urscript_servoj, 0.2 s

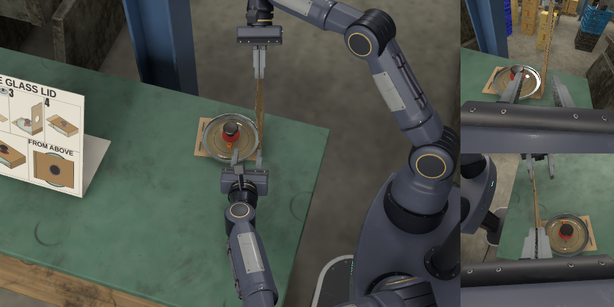R joints 7 42 -18 46 31 113 67, 529 -274 231, -22 68 -70, 97 20 -11, 2. L joints 29 57 59 104 17 16 -91, 501 -77 154, 20 -94 -28, -97 -22 4, 46. Torso joints 480. Camera 290 665 1394, 17 -50 -85, -95 -30 -1
servoj([0.1287, 0.7255, -0.3170, 0.8060, 0.5330, 1.9770, 1.1721]) # right
rq_move(251) # right
servoj([0.5114, 0.9981, 1.0293, 1.8166, 0.2970, 0.2798, -1.5879]) # left
rq_move(148) # left
set_torso([0.480])

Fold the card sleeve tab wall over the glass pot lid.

servoj([0.1301, 0.7264, -0.3158, 0.8049, 0.5355, 1.9791, 1.1717]) # right
rq_move(255) # right
servoj([0.5920, 1.1689, 1.1588, 1.8387, 0.2863, 0.2167, -1.6801]) # left
rq_move(154) # left
